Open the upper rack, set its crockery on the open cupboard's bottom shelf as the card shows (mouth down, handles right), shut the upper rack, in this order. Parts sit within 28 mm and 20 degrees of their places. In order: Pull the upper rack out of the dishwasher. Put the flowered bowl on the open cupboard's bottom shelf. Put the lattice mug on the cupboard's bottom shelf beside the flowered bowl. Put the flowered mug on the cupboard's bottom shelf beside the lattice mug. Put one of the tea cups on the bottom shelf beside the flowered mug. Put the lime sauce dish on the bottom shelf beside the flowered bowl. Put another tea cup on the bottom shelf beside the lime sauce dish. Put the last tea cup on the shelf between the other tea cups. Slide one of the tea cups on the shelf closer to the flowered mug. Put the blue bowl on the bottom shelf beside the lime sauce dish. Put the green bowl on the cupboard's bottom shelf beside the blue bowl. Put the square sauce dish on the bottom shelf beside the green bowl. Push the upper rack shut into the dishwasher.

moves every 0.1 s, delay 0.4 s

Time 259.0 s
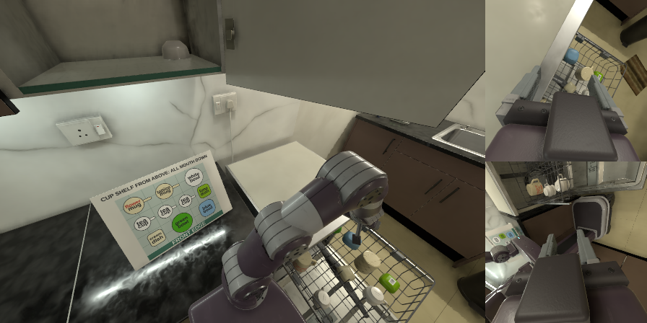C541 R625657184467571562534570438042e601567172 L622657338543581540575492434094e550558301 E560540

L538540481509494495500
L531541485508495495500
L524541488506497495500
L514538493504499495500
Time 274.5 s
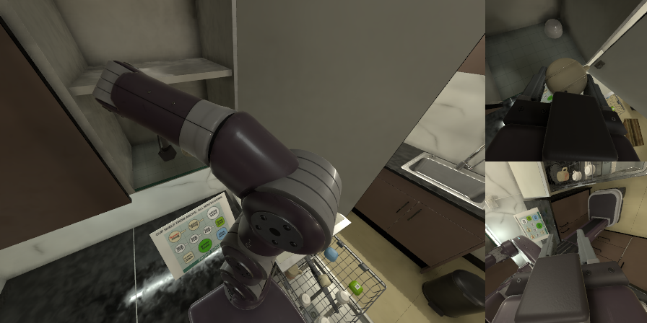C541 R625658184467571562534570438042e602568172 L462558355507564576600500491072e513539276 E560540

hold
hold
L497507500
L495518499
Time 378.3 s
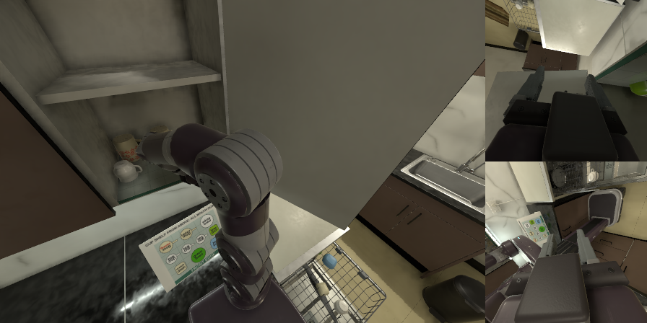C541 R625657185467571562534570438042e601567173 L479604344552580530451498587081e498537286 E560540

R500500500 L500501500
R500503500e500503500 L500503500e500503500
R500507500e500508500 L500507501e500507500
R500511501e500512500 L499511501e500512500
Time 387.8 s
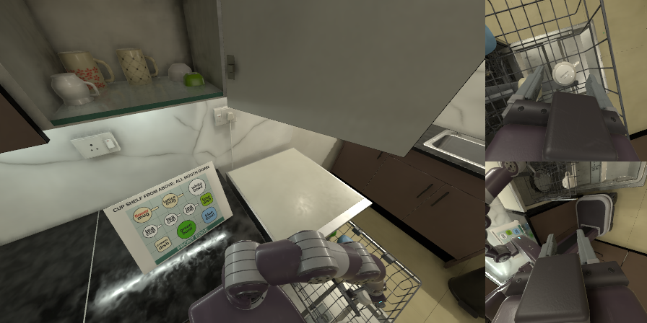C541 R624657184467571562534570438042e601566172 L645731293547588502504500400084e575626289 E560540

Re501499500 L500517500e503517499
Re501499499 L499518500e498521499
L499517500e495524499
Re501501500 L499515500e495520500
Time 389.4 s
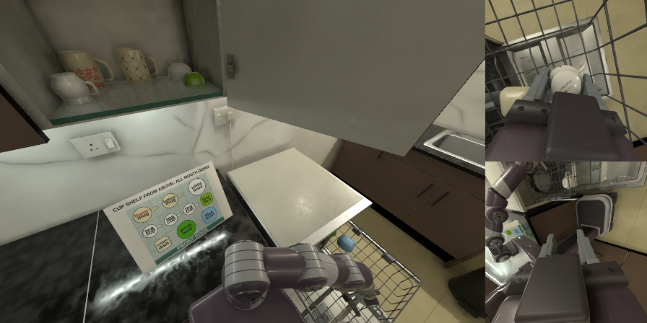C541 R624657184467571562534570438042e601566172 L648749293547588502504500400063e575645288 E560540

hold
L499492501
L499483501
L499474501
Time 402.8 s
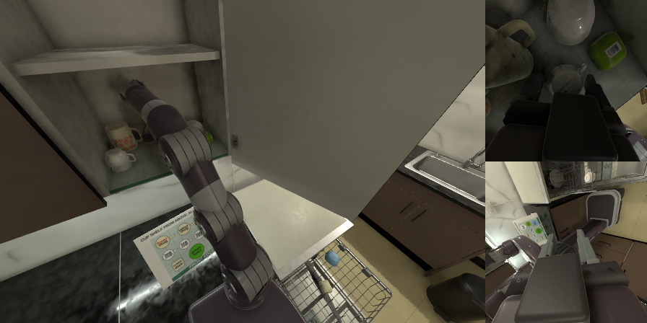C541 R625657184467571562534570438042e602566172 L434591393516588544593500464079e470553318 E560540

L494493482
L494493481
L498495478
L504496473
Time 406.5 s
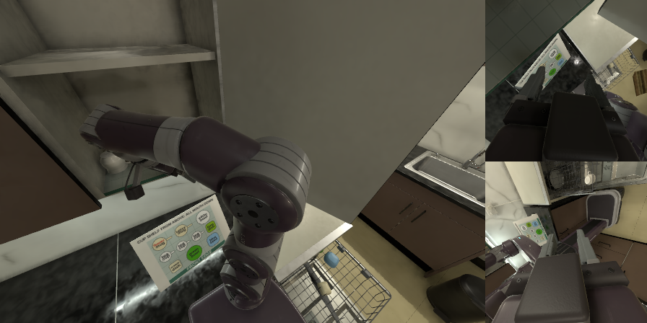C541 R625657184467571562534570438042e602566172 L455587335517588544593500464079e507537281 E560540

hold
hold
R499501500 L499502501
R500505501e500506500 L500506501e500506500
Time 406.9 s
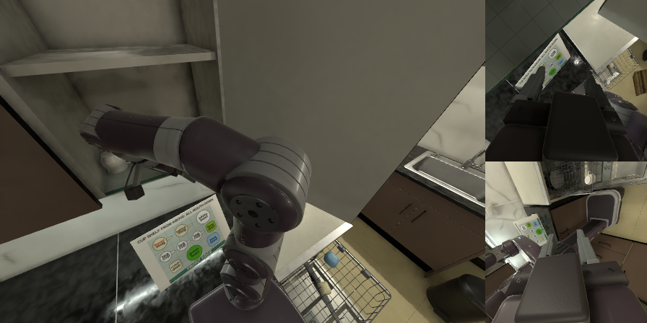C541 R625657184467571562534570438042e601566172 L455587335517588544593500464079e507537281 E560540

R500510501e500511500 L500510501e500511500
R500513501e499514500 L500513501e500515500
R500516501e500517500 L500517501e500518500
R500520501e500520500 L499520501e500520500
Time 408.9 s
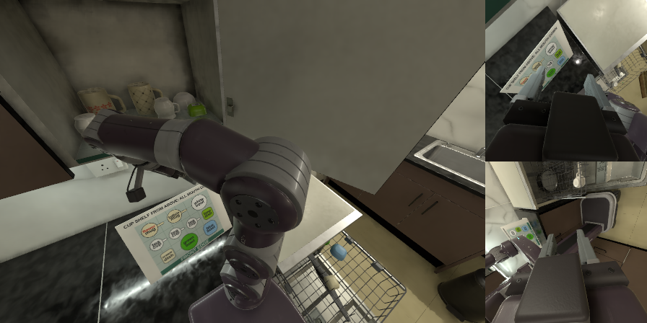C541 R625658184467571562534570438042e602567172 L455588335517588544593500464079e507537281 E560540

R500520501e500520500 L500520501e500520500
R499519500e500520500 L500519501e500520500
R499518500e499520500 L499519501e500520500
R500519501e500520500 L499520501e500520500
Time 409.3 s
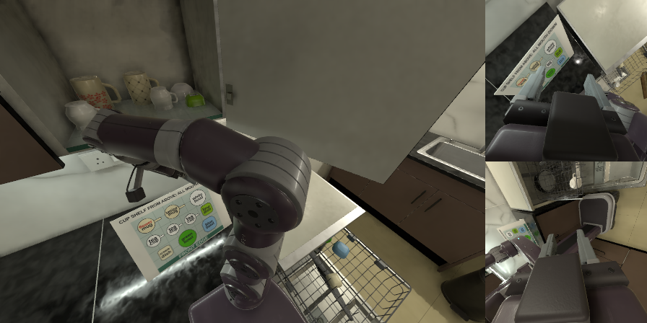C541 R625658184467571562534570438042e602567172 L455588335517588544593500464079e507537281 E560540

R500519501e500520500 L499520501e500520500
R500520501e500520500 L500520500e500520500
R500520500e500520500 L500520500e500520500
R500519500e500520500 L500520501e500520500
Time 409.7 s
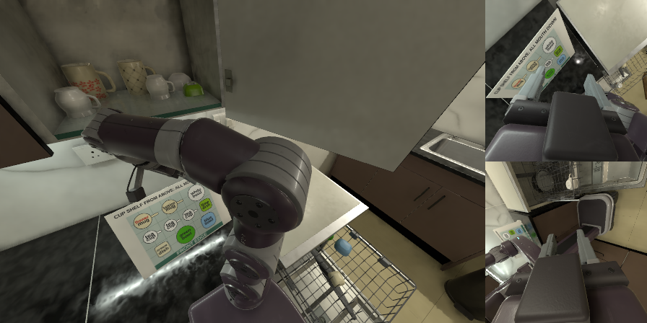C541 R625658184467571562534570438042e602567172 L455588335517588544593500464079e507537281 E560540

R499519500e500519500 L500519501e500520500
R499519501e500519500 L499519501e500520500
R500518501e499520501 L499519501e500520500
R500516501e498518501 L500517500e500520500
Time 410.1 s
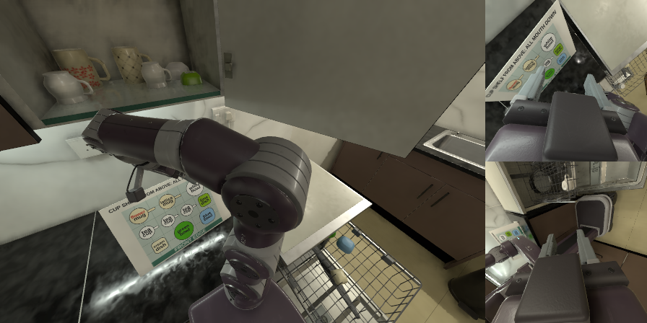C541 R625658184467571562534570438042e602567172 L455588335517588544593500464079e507537281 E560540

R499513500e498516501 L500514500e500519500
R500508500e498511501 L499509501e500513500
R500504501 L499505501e499506500
hold
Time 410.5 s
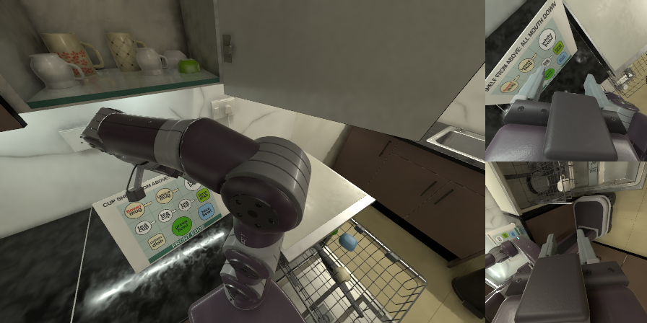C541 R625658184467571562534570438042e602567172 L455588335517588544593500464079e507537281 E560540

hold
hold
hold
L512508503498506497505
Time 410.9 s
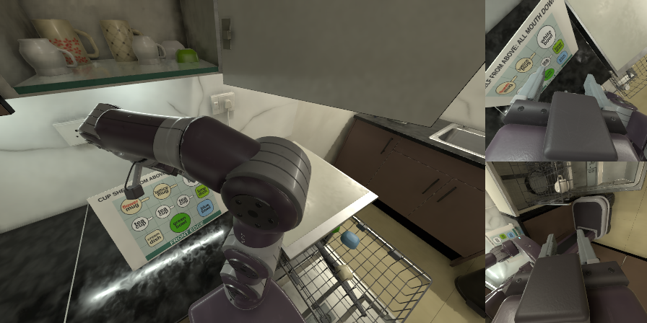C541 R625656184467571562535570438042e601566172 L455586335517588544593500464079e507537281 E560540

L526517506495514494500
L536522509493520491500
L542525509491524489500
L545527508491526489500
L546526506491526488500
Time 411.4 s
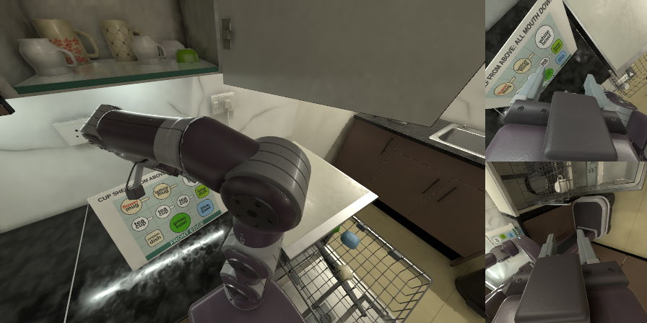C541 R625657184467571562534570438042e602566172 L457588335520589542592498461084e507537281 E560540

L546524504491527488500
L545522503491527489500
L545522501491527489500
L545522500492527489500
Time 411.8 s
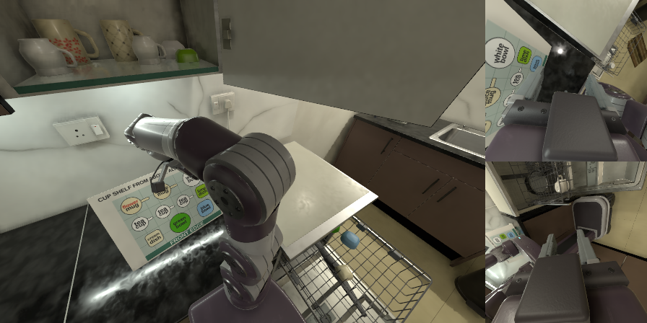C541 R625656184467571562534570438042e602566172 L475599338543588519572479434084e501537284 E560540

L546521498492527489500
L546521495492527490500
L546521492493528490500
L546521490493528491500
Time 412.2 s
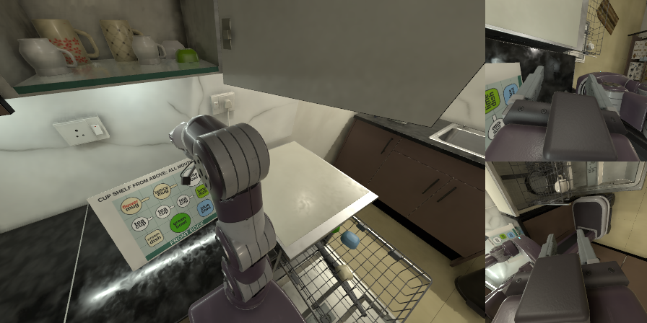C541 R625657184467571562534570438042e602566172 L496610340558580485535459416084e495539295 E560540

L547522488493528492500
L546523485494528492500
L545524482495528492500
L545525479496528493500
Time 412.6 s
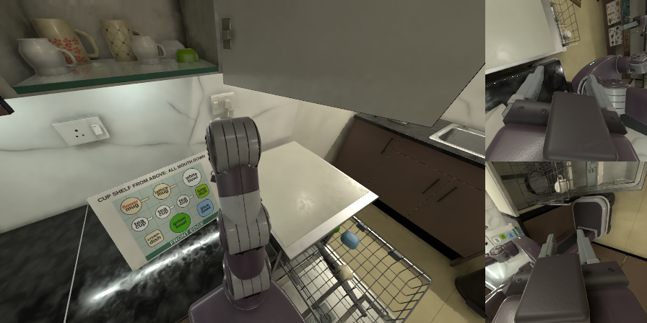C541 R625656184467571562534570438042e602566172 L516619337555567451491446416084e496543310 E560540

L544525476497527493500
L542525473498527493500
L540526471499526493500
L538527469500526492500
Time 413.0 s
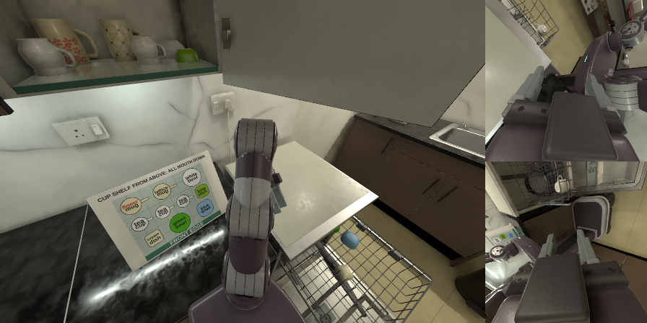C541 R625657184467571562534570438042e601566172 L537630330533556424451441436084e509551325 E560540

L536528468500526491500
L535528466501525491500
L533529465501524491500
L532530464501524490500
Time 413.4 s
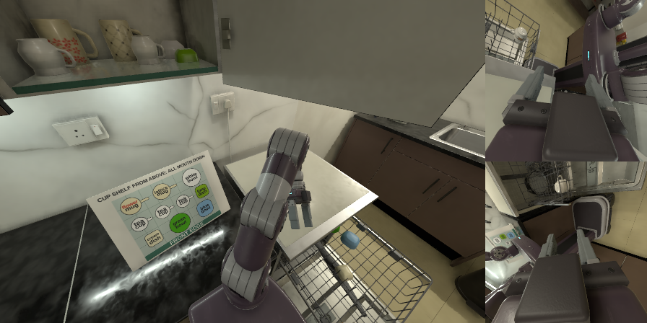C541 R625657184467571562534570438042e601566172 L556641319502551414424445466084e531561330 E560540

L531531463501524489500
L530531462501523488500
L528533461501522488500
L527534461500522487500
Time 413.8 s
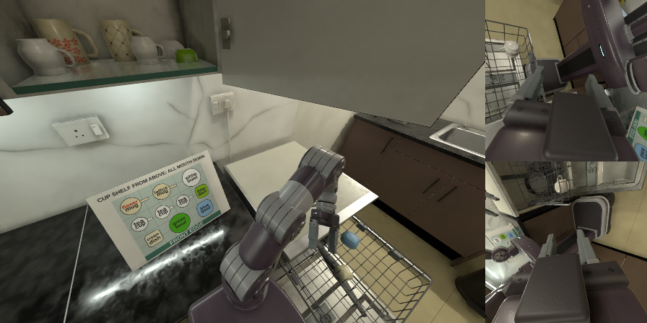C541 R625657184467571562534570438042e601566172 L571654304474553419410455500084e551572323 E560540

L526535462499521486500
L525536462499520486500
L523539463499519486500
L521542464499518486500
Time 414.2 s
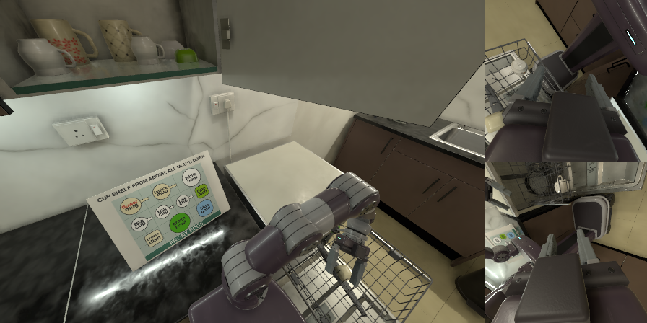C541 R625657184467571562534570438042e601566172 L585668287455559433411470533084e568583309 E560540

L518543469498515487500
L514541477498511490500
L508538486499507493500
L503534493499503495500
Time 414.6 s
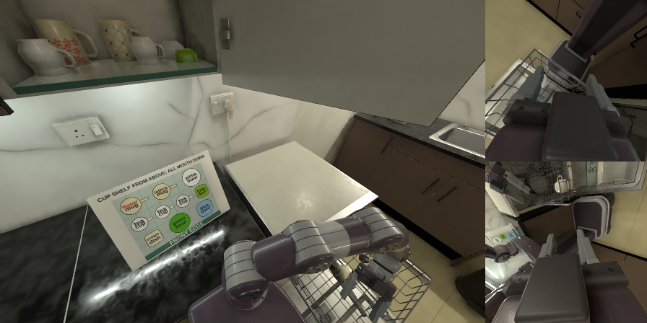C541 R624657184467571562534570438042e601566172 L596684271448567448422487561084e577598294 E560540

L501528497
L500520499
L500511500
hold
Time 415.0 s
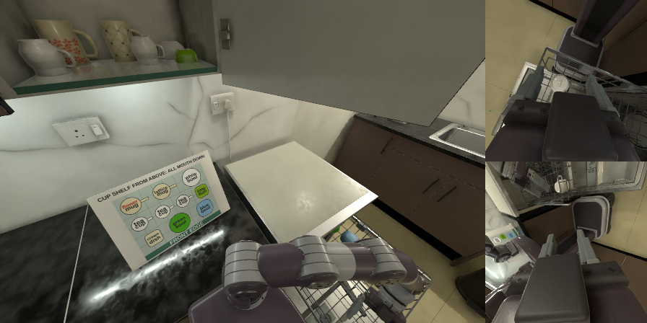C541 R624657185467571562534570438042e601566172 L602702260448573456434498575084e581614285 E560540

hold
hold
hold
L497504499
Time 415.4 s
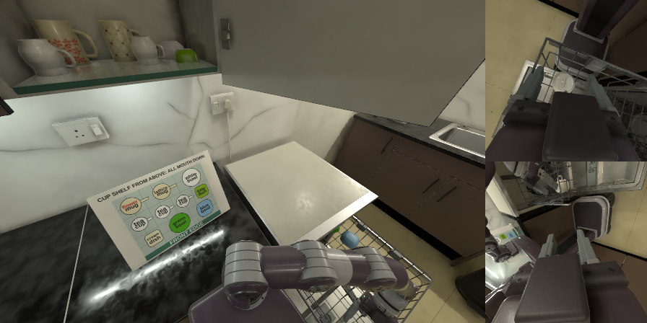C541 R624657185467571562534570438042e601566172 L603712259449574456435500576084e581623284 E560540

L495510499
L494515499
L495517499
L496518499
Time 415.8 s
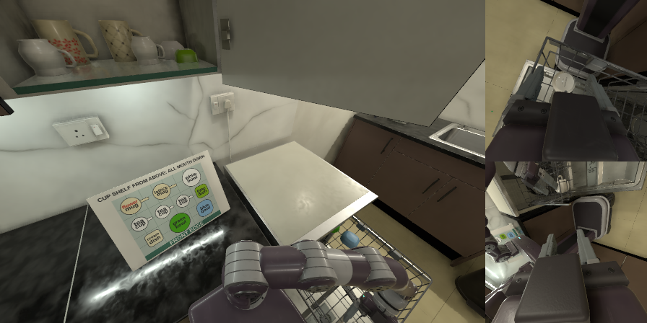C541 R624657185467571562534570438042e601566172 L603712259450574456434500575084e581623284 E560540

L498518499
L499519500
L499518501
L499515501
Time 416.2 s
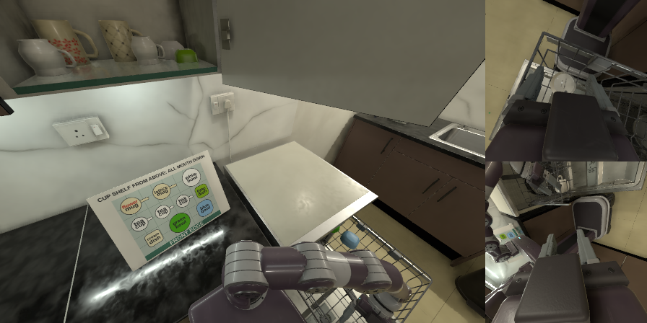C541 R624657185467571562534570438042e601566172 L601718259449574456434500576084e580628284 E560540

L500512500
L499507500
hold
L499499500
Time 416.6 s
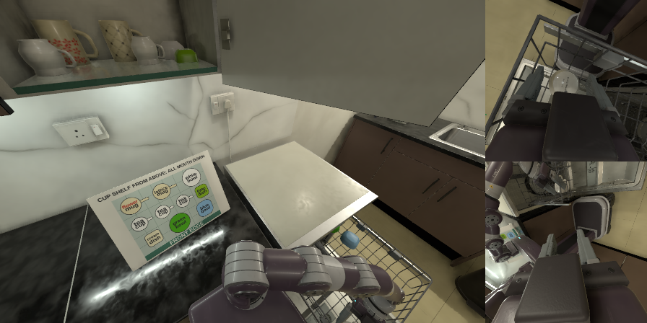C541 R624657185467571562534570438042e601566172 L601727259449574456435500576084e578639284 E560540

hold
hold
hold
hold
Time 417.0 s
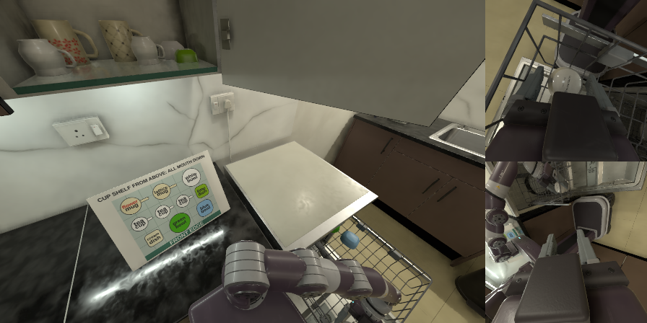C541 R624657185467571562534570438042e601566172 L601730259449574456434500575084e577644284 E560540

L498498500
hold
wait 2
L499499501500500500460
L500500500500500500460
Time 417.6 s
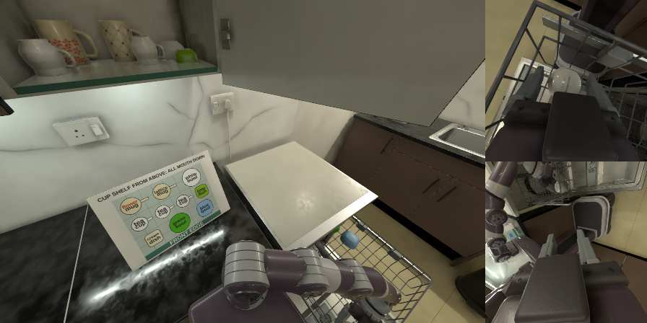C541 R624657185467571562534570438042e601566172 L601730258450574456434500575084e577643284 E560540

L500500500500500500460
L499500500500500500490
L499500500500500500490
L499500500500500500490
hold
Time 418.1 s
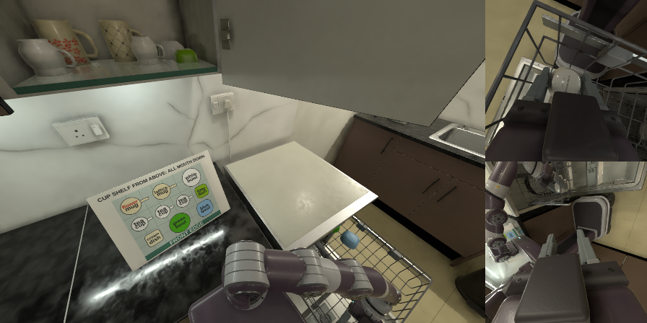C541 R624657185467571562534570438042e601566172 L601730259449574456434500575063e577643284 E560540

hold
hold
L498493500
L498484500
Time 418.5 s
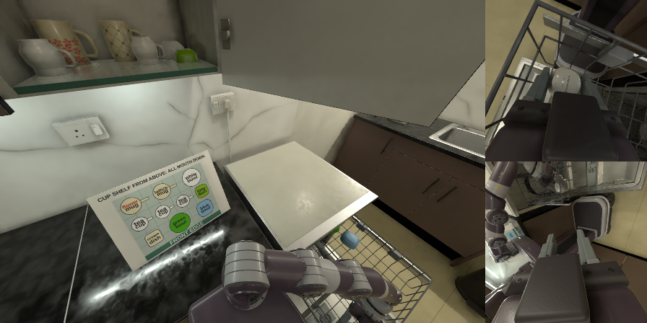C541 R625657185467571562534570438042e601566172 L601730258449574456434500575062e577644284 E560540

L499474500
L499467501
L499461501
L499457500500500500500
L500456501499498499500
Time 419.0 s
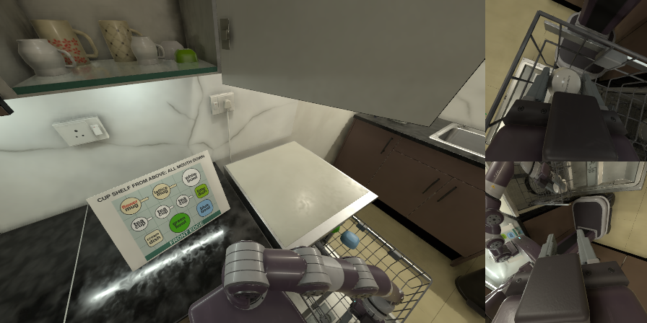C541 R624657185467571562534570438042e601566172 L601726258450574456434500575062e578639284 E560540

L502457504498495499500
L506462508496489497500
L511468512494482494500
L515472516492476492500
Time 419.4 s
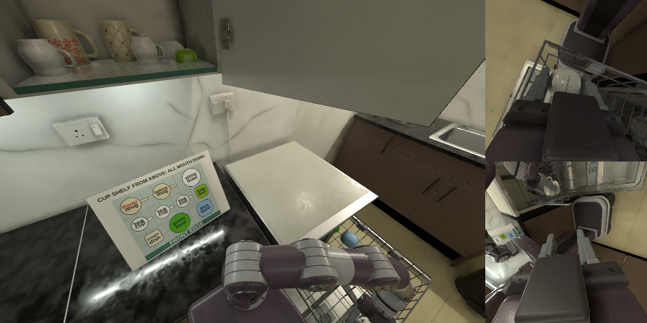C541 R624657185467571562534570438042e601566172 L601709258451575456434501575062e581620284 E560540

L518474519492473491500
L519475520494471491500
L519475520495471491500
Re501502500 L518476522496471492500e485471518
